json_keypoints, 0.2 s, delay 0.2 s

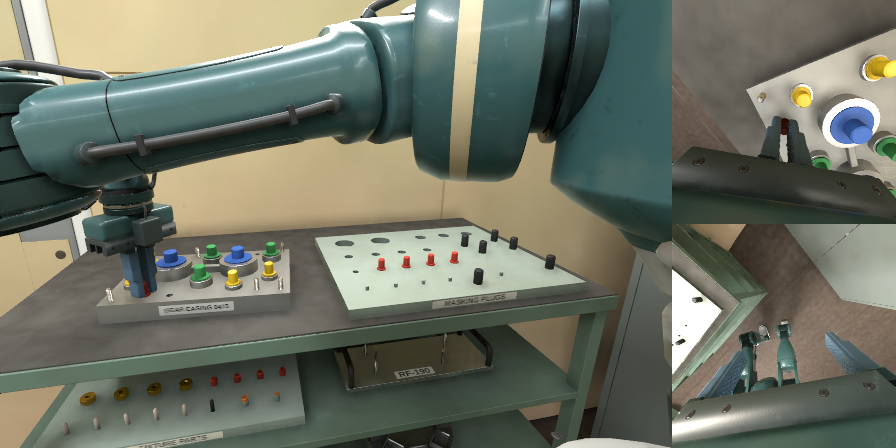R 341 -187 249, 0 0 -100, 0 -100 0, 110. L 93 664 45, 0 0 -100, 99 -12 0, 10. Base. Camera -270 210 292, 90 33 -29, 34 -94 -1
{"right": {"points": [340.9, -186.7, 369.0, 340.9, -121.7, 249.0, 340.7, -251.6, 249.0]}, "left": {"points": [92.8, 663.6, 165.0, 107.8, 661.8, 45.0, 77.5, 665.4, 45.0]}, "base": [0.0, 0.0, 0.000]}

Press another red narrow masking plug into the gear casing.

{"right": {"points": [340.8, -187.1, 368.4, 340.8, -122.0, 248.5, 340.7, -252.0, 248.4]}, "left": {"points": [92.2, 664.7, 167.7, 115.0, 661.7, 47.8, 70.8, 666.5, 47.5]}}
